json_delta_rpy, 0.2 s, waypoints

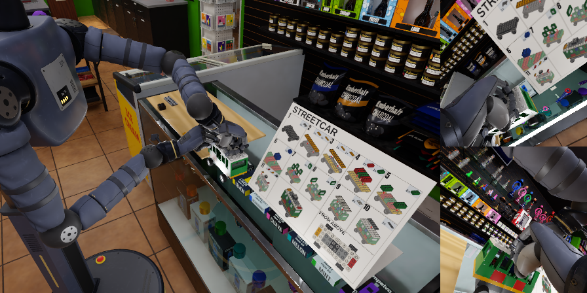R 520 84 108, 82 29 -49, 47 16 87, 0, tips 21 44 80, 17 51 125, 6 43 74, -10 40 66, -22 39 60. L 575 17 98, 1 -1 -100, -89 -46 0, 0, tips 18 -40 103, 20 -51 104, 7 -44 67, -10 -40 59, -21 -39 54. Base. Camera 511 -748 674, 2 82 -58, 100 -3 0

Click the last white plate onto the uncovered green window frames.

{"right": {"position": {"x": 2.5, "y": 0.4, "z": 0.7}, "rotation": {"roll": -0.2, "pitch": 0.5, "yaw": 0.0}, "thumb": {"thumb_x": 0.2, "thumb_y": 0.8, "thumb_z": -0.4}, "index": {"index_x": 0.9, "index_y": -5.6, "index_z": -1.9}, "middle": {"middle_x": 0.0, "middle_y": 0.0, "middle_z": -0.1}, "ring": {"ring_x": -0.1, "ring_y": 0.1, "ring_z": -0.3}, "little": {"little_x": 0.1, "little_y": 0.0, "little_z": -0.1}}, "left": {"position": {"x": 2.0, "y": 0.0, "z": 2.9}, "rotation": {"roll": 0.2, "pitch": 0.5, "yaw": 0.0}, "thumb": {"thumb_x": 0.5, "thumb_y": -3.5, "thumb_z": -0.5}, "index": {"index_x": -0.6, "index_y": 1.0, "index_z": 0.5}, "middle": {"middle_x": 0.0, "middle_y": 0.0, "middle_z": -3.0}, "ring": {"ring_x": -0.1, "ring_y": -0.6, "ring_z": -1.8}, "little": {"little_x": 0.2, "little_y": 0.0, "little_z": -1.3}}, "base": {"forward": 0.1, "left": 0.0, "turn_left": 0.0}}
